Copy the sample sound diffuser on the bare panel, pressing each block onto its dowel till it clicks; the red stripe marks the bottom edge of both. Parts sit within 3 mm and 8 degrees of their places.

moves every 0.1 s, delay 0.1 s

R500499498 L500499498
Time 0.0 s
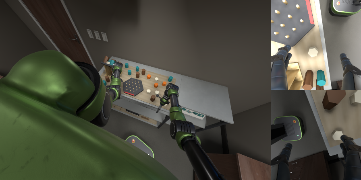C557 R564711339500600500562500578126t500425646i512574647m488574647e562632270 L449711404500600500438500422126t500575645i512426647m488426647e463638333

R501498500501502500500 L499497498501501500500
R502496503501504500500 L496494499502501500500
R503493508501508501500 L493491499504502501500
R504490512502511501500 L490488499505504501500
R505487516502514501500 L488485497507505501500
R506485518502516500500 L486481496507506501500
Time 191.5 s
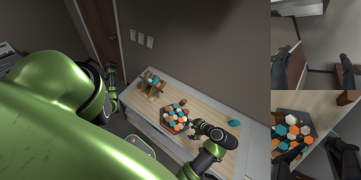C557 R593671278495600500508500400055t500463645i512536647m488536647e546657205 L435691399494597523425511434126t500575645i512426647m488426647e459650315

B494435500
B494439500
B494444500
B495451501
B496460501
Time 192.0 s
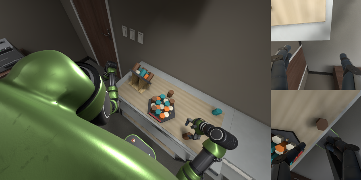C557 R592671278494600500508500400055t500463645i512536647m488536647e545657206 L434691399494597523425511434126t500575645i512426647m488426647e458650315

B497470500
B498481500
B499491500
hold
hold
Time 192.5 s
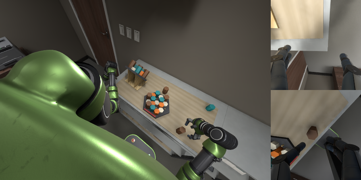C557 R592671279494600500508501400055t500463645i512536647m488536647e547657204 L434690399494597523425511435126t500575645i512426647m488426647e460650314

hold
hold
hold
R501503499500497500500
R500507501500494499500
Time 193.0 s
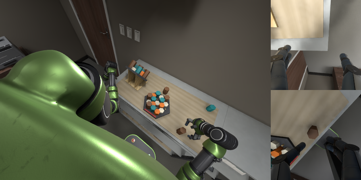C557 R593671278495600500508500400055t500463645i512536647m488536647e548657203 L435691399494597523425511434126t500575645i512426647m488426647e461650313

R499511503501490498500
R499515504501488497500
R499517504501487497500
R500518503501488497500
R500518502501490497500
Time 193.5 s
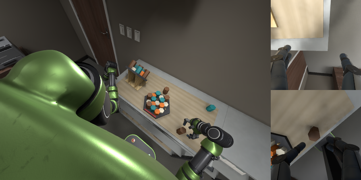C557 R592676280498600500522500403055t500463645i512536647m488536647e548657202 L435691399494597523425511434126t500575645i512426647m488426647e461650313

R500517501
R500514500
R500510499500498500500
R500506499500499500500
hold
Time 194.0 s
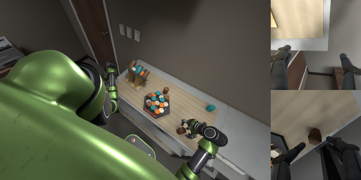C557 R592682281500600500530500405055t500463645i512536647m488536647e547657201 L435691399494597523425511434126t500575645i512426647m488426647e461650313

hold
hold
R501506500500499500500
R502514500500498500500
R502520500
R501523499500498500500
